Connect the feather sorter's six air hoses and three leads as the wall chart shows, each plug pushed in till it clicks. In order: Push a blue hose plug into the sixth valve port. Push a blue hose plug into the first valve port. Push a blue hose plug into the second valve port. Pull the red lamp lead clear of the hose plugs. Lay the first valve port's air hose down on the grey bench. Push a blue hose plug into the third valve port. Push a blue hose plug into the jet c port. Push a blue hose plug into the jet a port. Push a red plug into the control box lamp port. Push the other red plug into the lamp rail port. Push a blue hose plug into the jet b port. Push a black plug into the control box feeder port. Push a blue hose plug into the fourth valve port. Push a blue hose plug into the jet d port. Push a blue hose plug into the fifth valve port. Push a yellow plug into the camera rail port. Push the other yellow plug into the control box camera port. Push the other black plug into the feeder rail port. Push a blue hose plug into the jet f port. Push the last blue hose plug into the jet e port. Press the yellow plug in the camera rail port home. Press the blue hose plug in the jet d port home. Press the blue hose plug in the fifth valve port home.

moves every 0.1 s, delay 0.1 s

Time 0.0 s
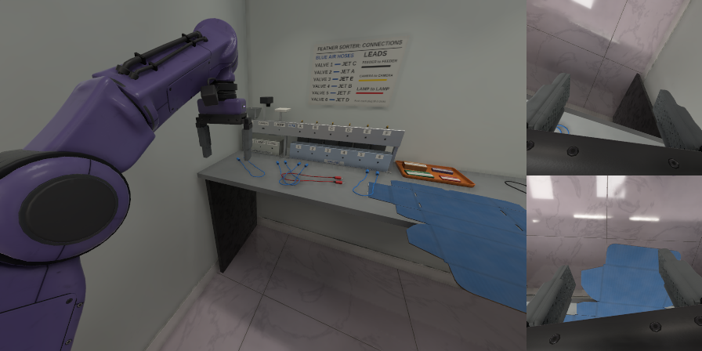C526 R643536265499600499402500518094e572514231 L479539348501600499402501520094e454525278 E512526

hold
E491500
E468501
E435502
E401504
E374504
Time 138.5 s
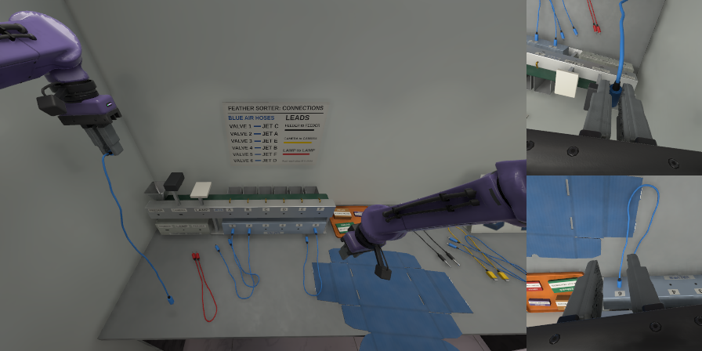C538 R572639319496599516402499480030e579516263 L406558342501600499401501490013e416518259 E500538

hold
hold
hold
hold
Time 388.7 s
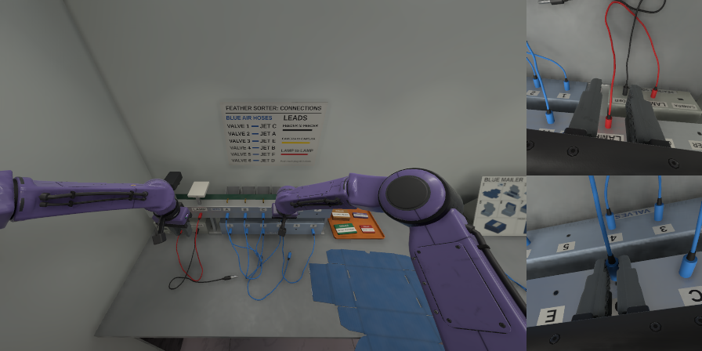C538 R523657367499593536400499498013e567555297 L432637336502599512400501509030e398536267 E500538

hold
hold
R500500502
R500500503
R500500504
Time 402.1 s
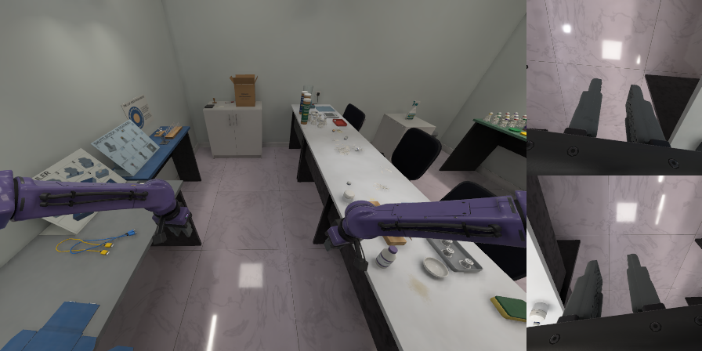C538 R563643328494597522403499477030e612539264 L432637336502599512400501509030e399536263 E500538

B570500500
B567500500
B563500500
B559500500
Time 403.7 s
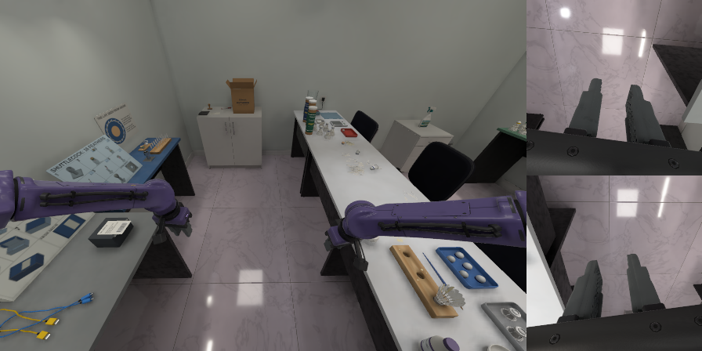C538 R563643328494597522403499477030e612539267 L432637336502599512400501509030e398536267 E500538

B511500522
B515500528
B519500535
R499500501 L499501501 B522501542
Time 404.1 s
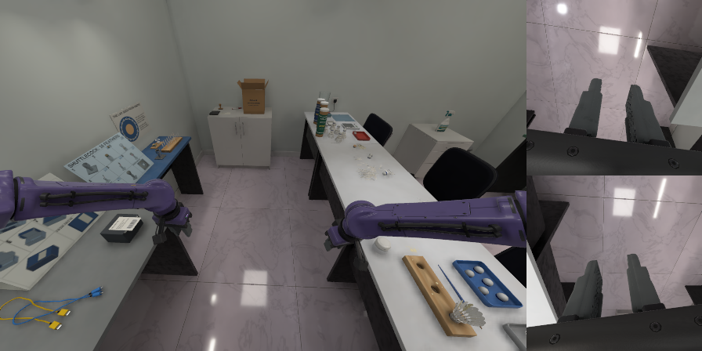C538 R563643328494597522403499477030e612539265 L432637336502599512400501509030e399536267 E500538

L499500499 B525501548
R498499500 B528501553
B532501558
L499500501 B535502565
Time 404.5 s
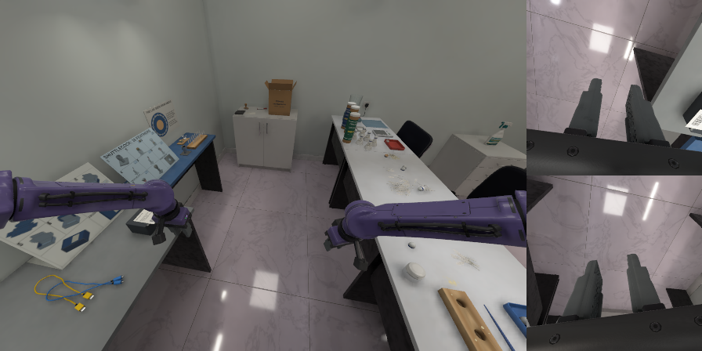C538 R562643328494597523403499477030e613539264 L431637336502599512400501509030e399536268 E500538

B537502570
R499501501 B540503574
B542503577
B543503581
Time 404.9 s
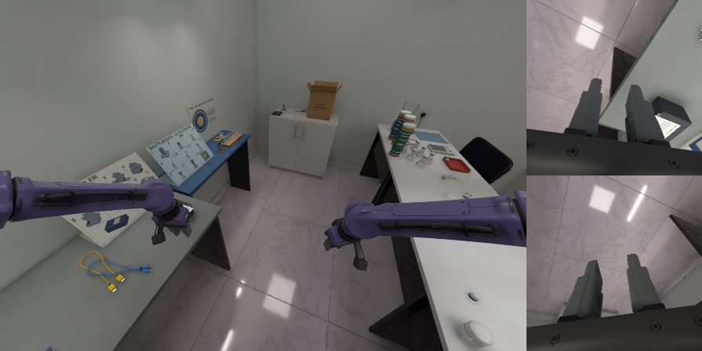C538 R562643328494597522403499477030e613539262 L431637336502599512400501509030e399536268 E500538

L499501500 B544503582
R499499500 B546504585
L499500499500499500500 B547504587
B548504588
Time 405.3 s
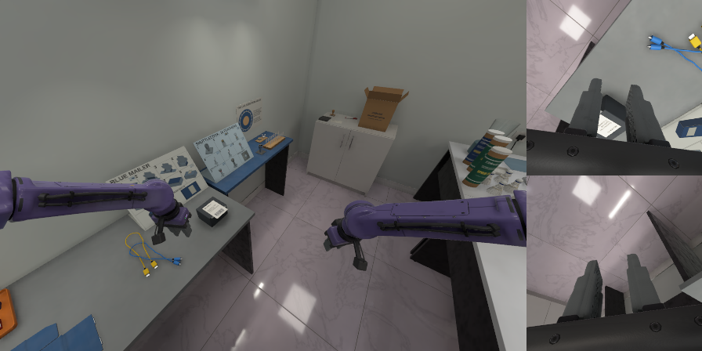C538 R562643328494597522403499477030e613539262 L431637336502599512400501509030e400536268 E500538

B548504587
B548504588
B547504587
B546504586
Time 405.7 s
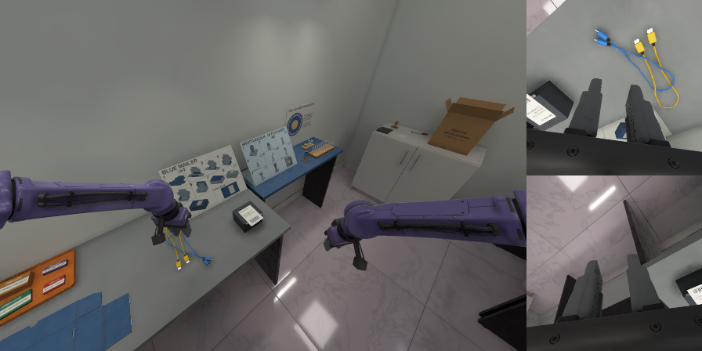C538 R562643328494597522403499477030e613539262 L431637336502599512400501508030e400535267 E500538

B545504583
B544504580
B542504577
B540503573
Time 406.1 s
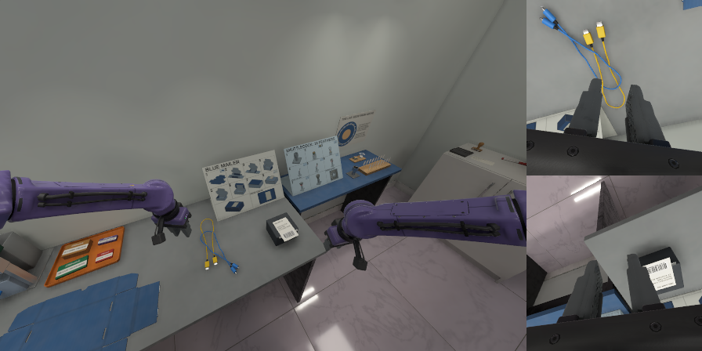C538 R562643328494597522403499477030e613539262 L431637336502599512400501508030e400535267 E500538

B538503568
B535503564
B532503561
R500500499 B530502554
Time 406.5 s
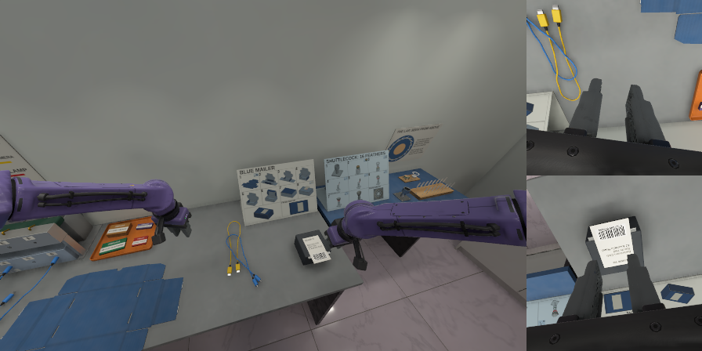C538 R562643328494597522403499477030e613539263 L431637335502599512400501508030e399535267 E500538

L500500499 B527502547
R501500499 L501500500 B523502541
B519502536
B516501529
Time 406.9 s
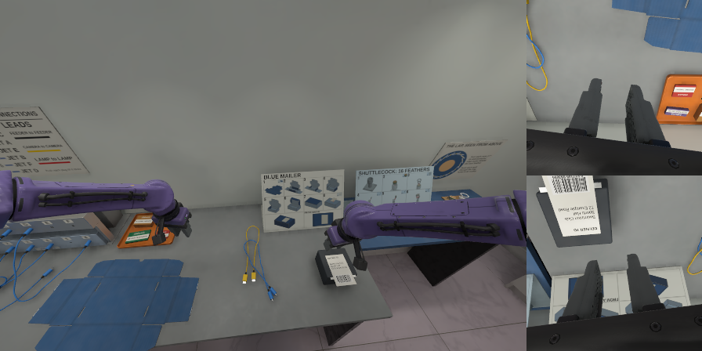C538 R562643328494597522403499477030e612539265 L431637336502599512400501508030e399535266 E500538

R501499498 B512501522
L501499499500501500500 B508501516
L502499500 B504501510
hold
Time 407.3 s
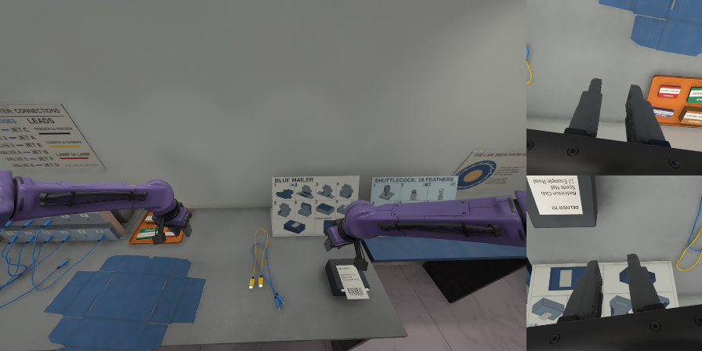C538 R563643328494597522403499477030e612539267 L432637336502599512400501509030e399536267 E500538

hold
hold
hold
R500500500
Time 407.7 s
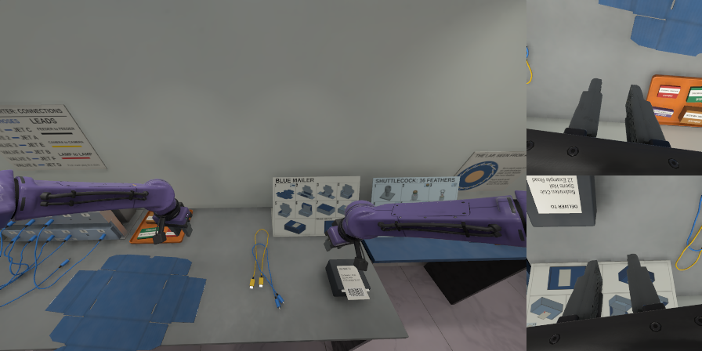C538 R563643328494597522403499477030e612539268 L432637336502599512400501509030e398536267 E500538

hold
hold
hold
R499500499500497500500 B500500500
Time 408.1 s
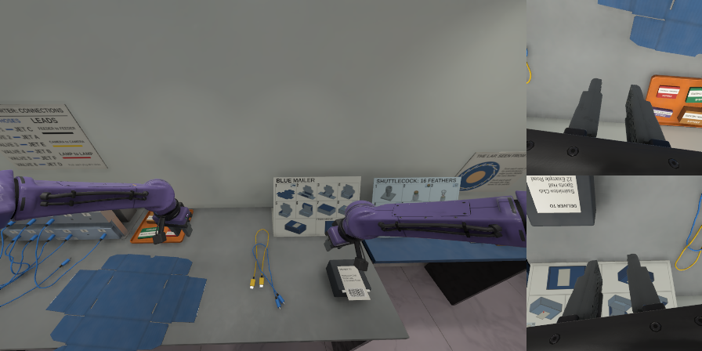C538 R563643328494597522403499477030e612539268 L432637336502599512400501509030e399536267 E500538

R497501499500493500500
R496502499500488500500
R495503499500485500500
R494504499500482500500
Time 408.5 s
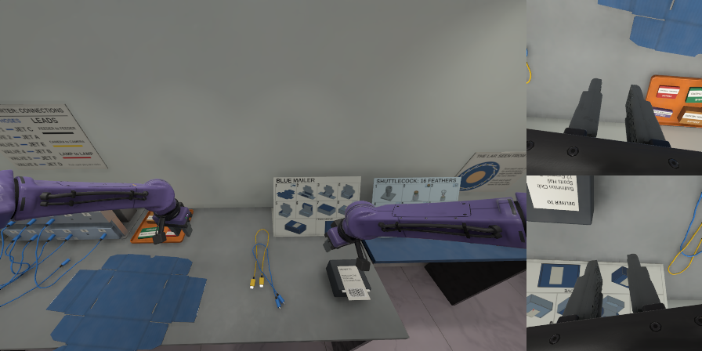C538 R562643328492597522405499468030e613540268 L432637336502599512400501509030e399536267 E500538

R493505498501479500500
R493505497501478501500e511516499
R493505497501478501500
R493505497500478500500
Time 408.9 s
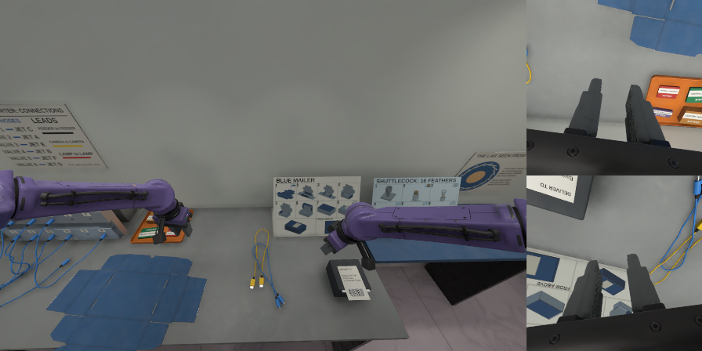C538 R559645327486597520417499444030e616544268 L432637336502599512400501509030e399536267 E500538

R492505497500478500500
R492506496500478500500
R491506496500478501500e506515503
R491506496500478501500
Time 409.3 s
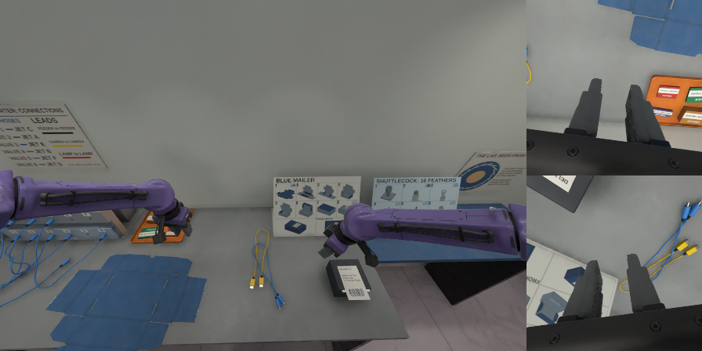C538 R556647326481597515436499423030e618549269 L432637336502599512400501509030e399536267 E500538

R492507495500478501500
R492507495501478500500
R491507495501478500500
R490507496500478500500
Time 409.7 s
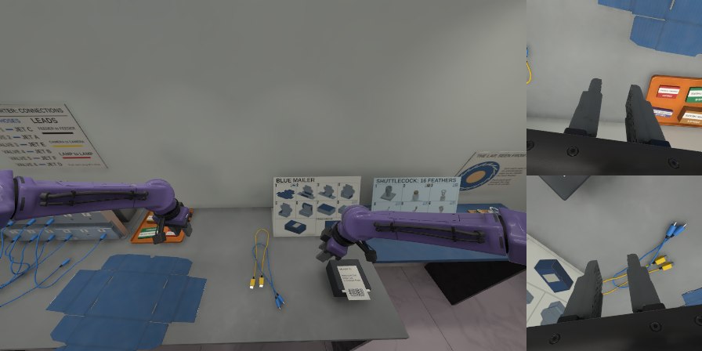C538 R553650325477597510460500408030e619553270 L432637336502599512400501509030e398536267 E500538

R490507496500478500500
R491507495500478500500
R491507495500478501500e499512507
R491507495500478501500
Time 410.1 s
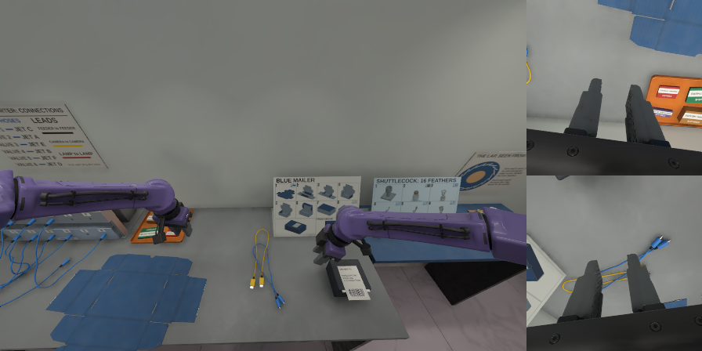C538 R549652323476597503487500401030e618556273 L432637336502599512400501509030e399536267 E500538

R491507495500478501500
R491507495500478500500
R491508494500478500500
R490509493500478500500
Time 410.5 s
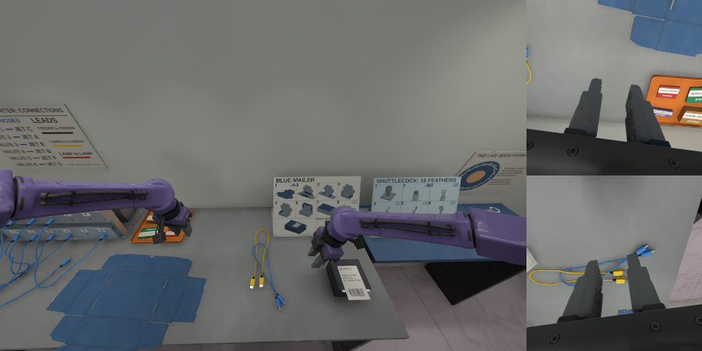C538 R545655322475597496515499401030e616559277 L432636336502599512400501509030e398536267 E500538

R489509492500478501500
R488509492500478501500
R488508491499478501500e492510512
R487508491499478500500
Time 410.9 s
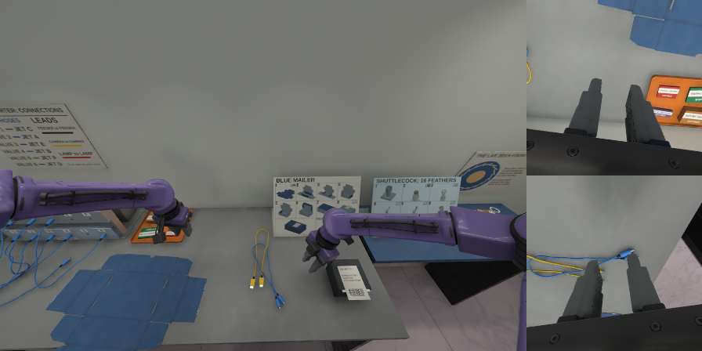C538 R541658319477597489542499409030e613562281 L432637336502599512400501509030e399536267 E500538

R486509490499478500500
R486510490499478501500
R486510490499478501500
R487510490499478501500
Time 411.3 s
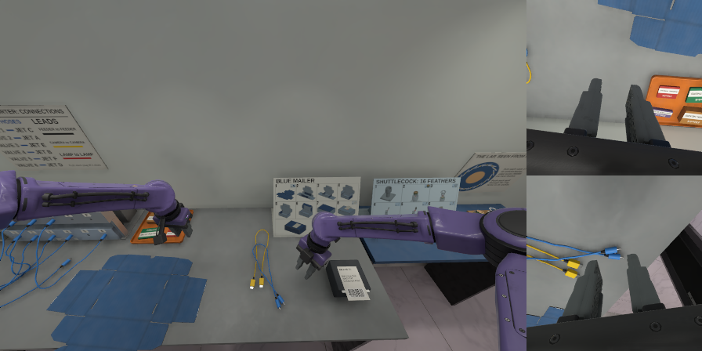C538 R536663315481596481566498425030e609566286 L432638336502599512400501509030e399536267 E500538

R486511489499478501500e486512512
R486511489499478501500
R485512489499478501500
R486511490499478501500
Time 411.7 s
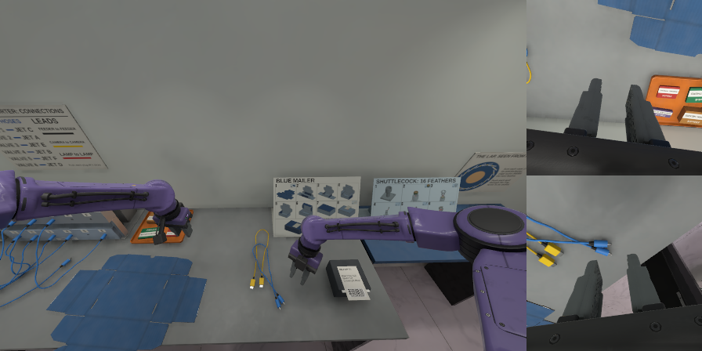C538 R530666311486596475585498447030e603570290 L432637336502599512400501509030e399536267 E500538

R487512491498479501500
R488512491498479501500
R489513492499478501500
R489513492499478501500e482514509
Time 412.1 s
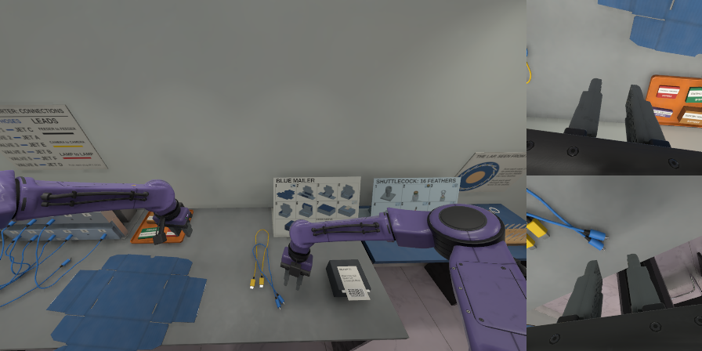C538 R525671307493595469596498472030e597573294 L432637336502599512400501509030e399536267 E500538

R490512494499478501500
R491513495499478501500
R492513497499478501500
R493514497499478501500
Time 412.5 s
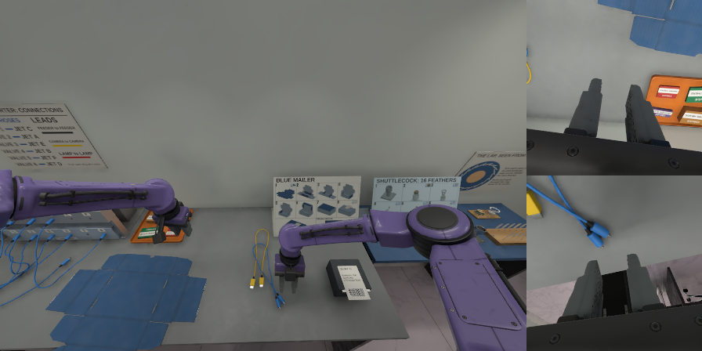C538 R522675305501594467600499500030e590577297 L432636336502599512400501509030e399535267 E500538

R494515498499478500503
R495516499499478500500e483516504
R496517499499478500496
R497518500499479500500
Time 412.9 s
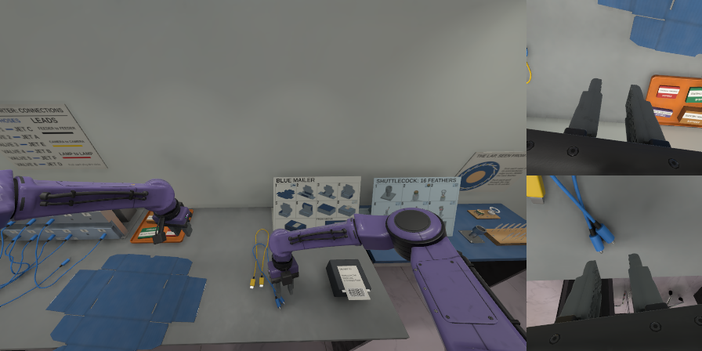C538 R519681304510594467596500528033e583583300 L432637336502599512400501509030e399536267 E500538

R497519501499479499495
R497518501499481499500
R497516501499484499500
R498512501500488500500
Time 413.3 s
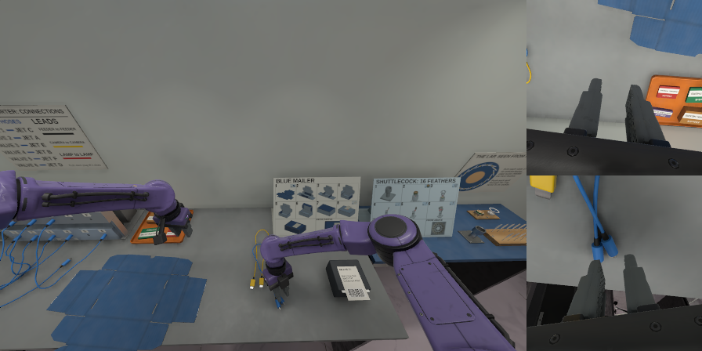C538 R518688303519593469586500552024e576589300 L432638336502599512400501509030e399536267 E500538

R499508500500491500500
hold
hold
hold
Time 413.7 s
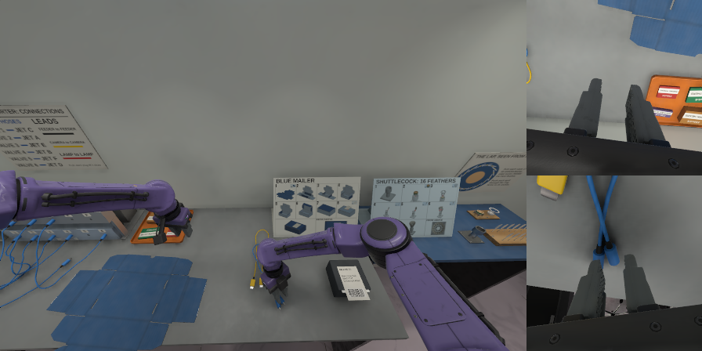C538 R518691303522593471580500560024e572591300 L432638336502599512400501509030e399536267 E500538

R501501498500499500497
R503501496500499500493
R506500492
R507499490500499500494
R508500488e511500499
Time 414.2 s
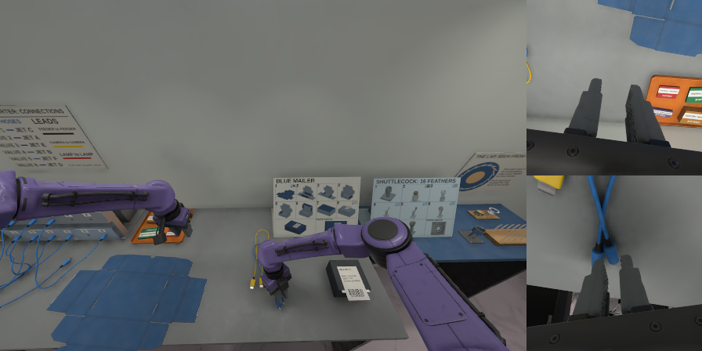C538 R519691302523593471579500561017e573591300 L432638336502599512400501509030e399536267 E500538

R509502487500499500500
R509505488500499500500
R508507490
R506510493
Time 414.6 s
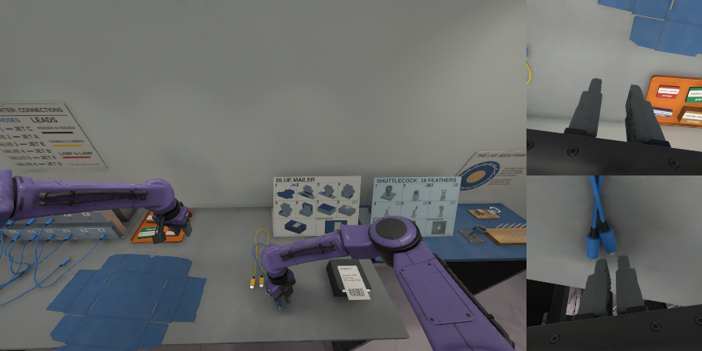C538 R522690298523593472578500562011e577590300 L432636336502599512400501509030e399535267 E500538

R503510496500500500503
R501509499
R500507500
hold
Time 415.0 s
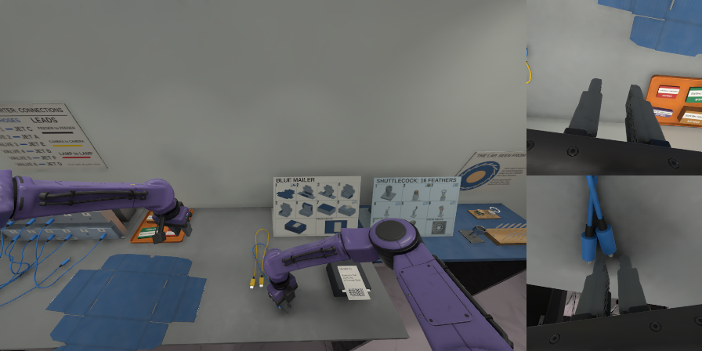C538 R523694296523593472578500562014e577592300 L432636336502599512400501509030e399536267 E500538

R499502500500500500512
R499500502
R498500502500500500510
R498500503
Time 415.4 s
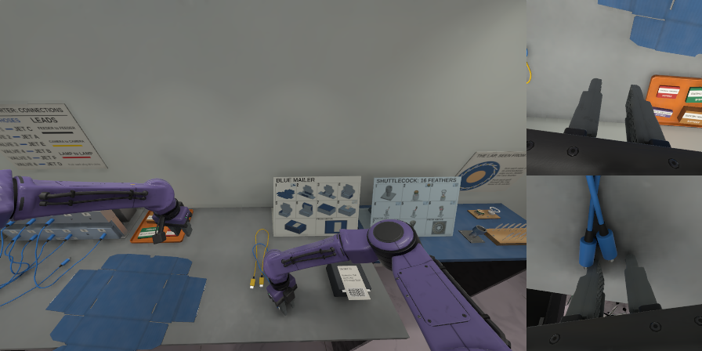C538 R523695296523593471578500562026e576592300 L432636336502599512400501509030e399536267 E500538

R497500503500500500510
R497500503
R497500503500500500509
R498500503
